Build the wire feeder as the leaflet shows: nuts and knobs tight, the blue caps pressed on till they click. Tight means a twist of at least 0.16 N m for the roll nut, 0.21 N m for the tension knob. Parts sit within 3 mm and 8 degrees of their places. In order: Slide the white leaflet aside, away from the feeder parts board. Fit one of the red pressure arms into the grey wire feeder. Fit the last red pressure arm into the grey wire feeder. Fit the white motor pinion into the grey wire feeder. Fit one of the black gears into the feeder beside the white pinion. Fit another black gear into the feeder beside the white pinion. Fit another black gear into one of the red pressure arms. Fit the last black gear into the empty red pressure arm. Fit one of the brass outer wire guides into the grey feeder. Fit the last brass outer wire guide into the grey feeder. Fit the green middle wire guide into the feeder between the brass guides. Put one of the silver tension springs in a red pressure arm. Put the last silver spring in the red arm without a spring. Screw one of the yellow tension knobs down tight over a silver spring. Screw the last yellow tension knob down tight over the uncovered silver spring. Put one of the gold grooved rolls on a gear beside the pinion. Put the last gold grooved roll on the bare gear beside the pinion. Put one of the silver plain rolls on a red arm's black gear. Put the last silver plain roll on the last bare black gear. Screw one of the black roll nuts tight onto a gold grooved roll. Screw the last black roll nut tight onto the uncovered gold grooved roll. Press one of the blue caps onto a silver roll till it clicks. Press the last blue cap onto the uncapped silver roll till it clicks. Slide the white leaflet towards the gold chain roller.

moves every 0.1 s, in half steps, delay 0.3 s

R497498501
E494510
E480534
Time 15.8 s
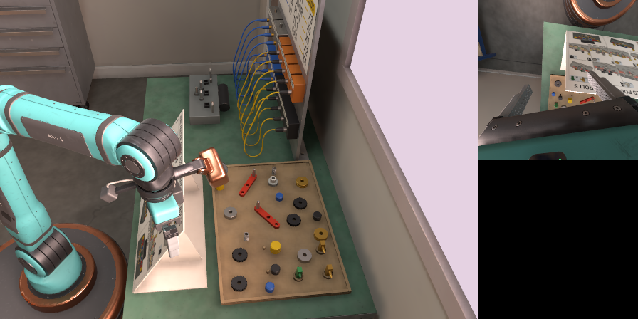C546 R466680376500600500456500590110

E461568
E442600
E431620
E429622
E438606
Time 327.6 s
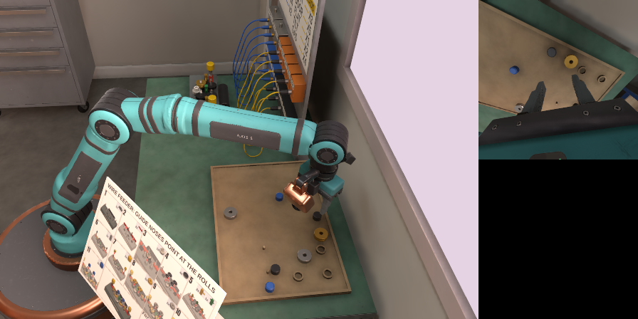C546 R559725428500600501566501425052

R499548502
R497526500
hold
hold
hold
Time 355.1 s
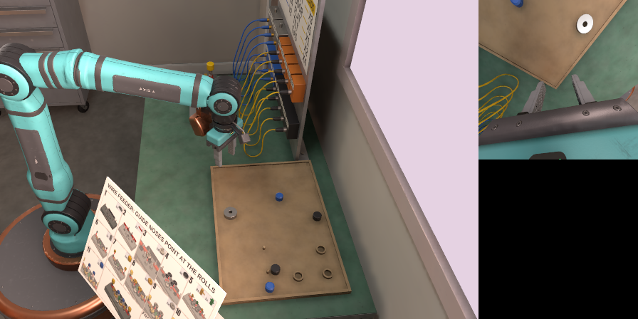C546 R495723470500600501438501421052

R510544421
R504562456
R500566483
R500556497
R500538500
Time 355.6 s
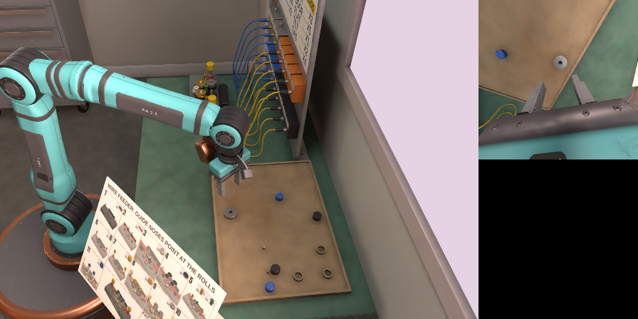C546 R499727444500600501428501431052

R499518501
R497506500499500499500
hold
hold
R499496501
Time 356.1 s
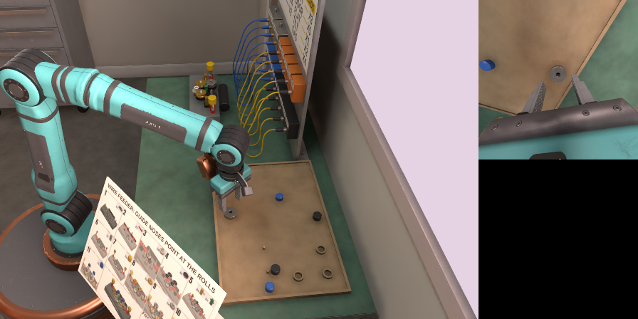C546 R499739442500600501428500431052

hold
hold
R496496504
hold
hold
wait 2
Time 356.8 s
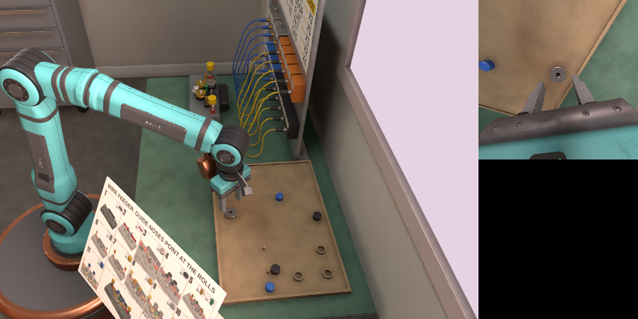C546 R499739442500600500428500431052

R499516501
R499536501
R497552500
R497552500
R497542500
R497530500
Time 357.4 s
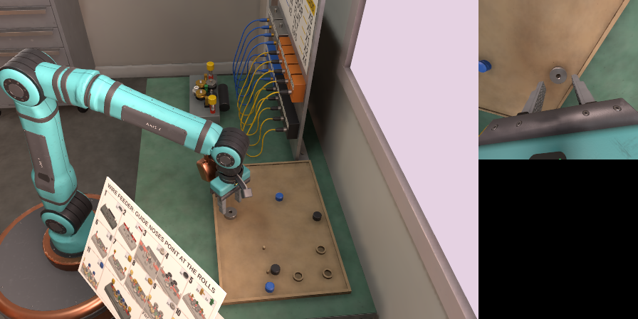C546 R499743442500600500428500431052

hold
hold
R497498503
R497498503500500500460
R499498501500500500460
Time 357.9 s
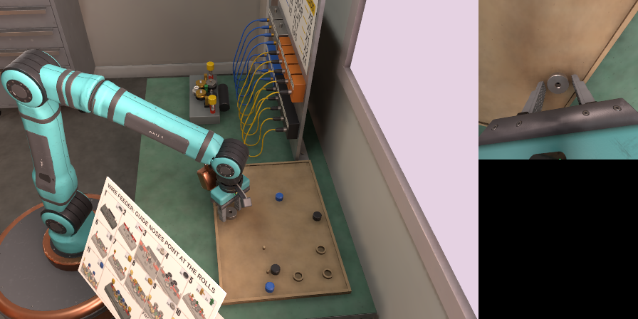C546 R499751442500600500428500431052

R497496500500500500460
R497496500500500500490
R497496500500500500490
R499496501500500500490
hold
hold
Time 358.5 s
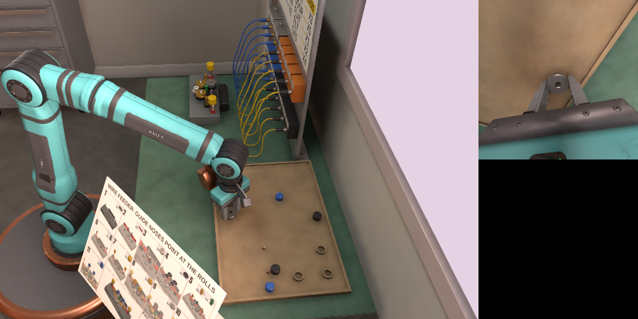C546 R499751442500600500428500431039

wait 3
R497478500
R497458500
R496432507
R493420519
R490426551500496500500
R485438585500490500500
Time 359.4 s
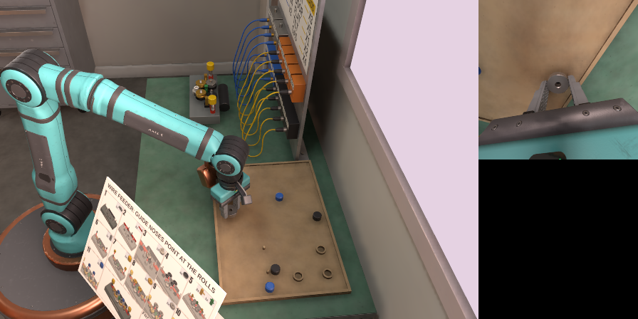C546 R499747442500600500428500431039

R480456615500482500500
R478468629500476500500
R477476634500472500500
R476478634502472499500
R477478635502472499500
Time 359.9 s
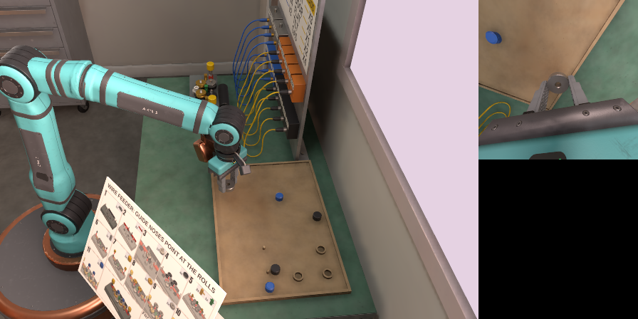C546 R497733458500600499433500426039

R477478635503470500500
R479478634503470501500
R478480634503470501500
R477480635500470500500
R477480636500470500500
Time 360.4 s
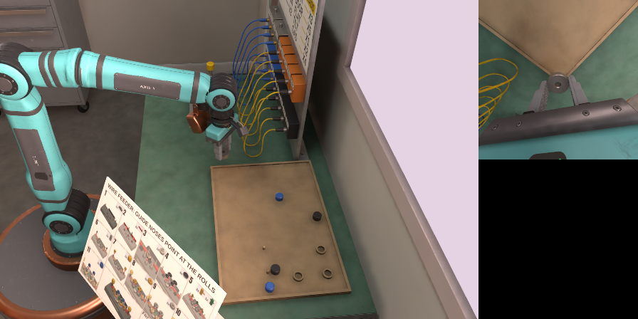C546 R492729487500600499451500413039

R478478636502470499500
R478480634503472501500
R479480635503472501500
R477480635502472501500
R479480637502470500500
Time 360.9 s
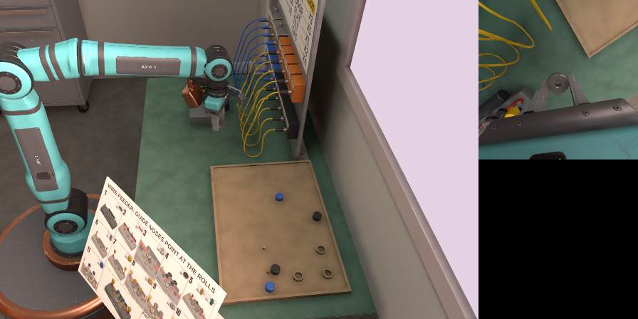C546 R488725517501600499471499404039

R479478634502470500500
R479478634502470500500
R479480633500472500500
R479488629500476500500
R481500618502482500500
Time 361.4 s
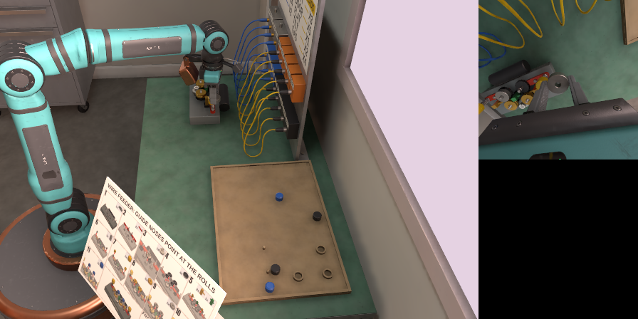C546 R483721546500600500493500400039

R486522590
R491542558502494500500
R496550526
R497546510
R500528500
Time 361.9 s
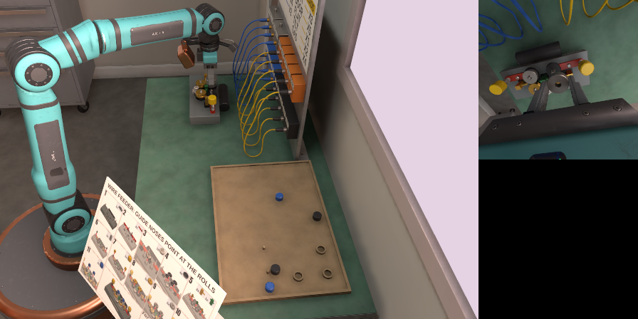C546 R479721571501600500507500400039

hold
R500500498
hold
hold
hold
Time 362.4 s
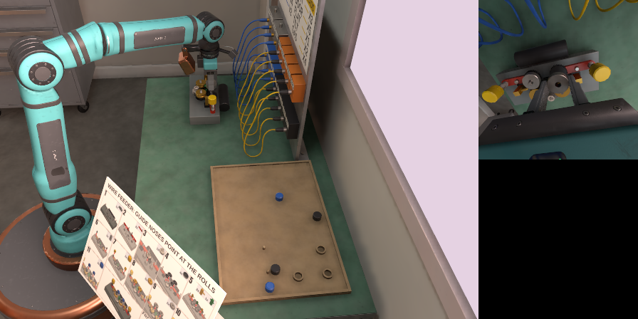C546 R479729574500600500508500400039

hold
R498498496
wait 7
R498506498
R496514498
R496520500
R498520500
